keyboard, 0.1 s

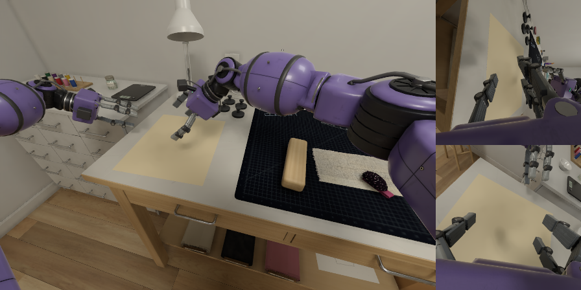R -137 319 514, -70 70 16, 4 -19 98, 128. L -332 339 586, 84 48 27, 46 -88 15, 51. Camera 428, 0 63 78, 100 0 0

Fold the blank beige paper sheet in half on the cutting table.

R> a15 f11 w8 e2 j1 L> a1 f6
